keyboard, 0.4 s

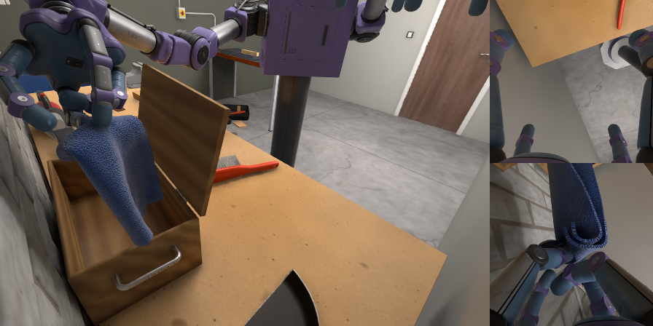R -184 132 288, 48 48 -73, 59 -79 -13, 3, tips 0 -8 177, -23 0 138, 2 14 180, -50 0 179. L 289 -23 528, 0 100 0, -92 0 39, 195, tips 0 110 179, 110 0 179, 0 -110 179, -110 0 179. Camera 478, 3 54 84, 100 -5 0

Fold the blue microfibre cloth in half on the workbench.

R> a34 f31 w35 i2 q2 l15 x3
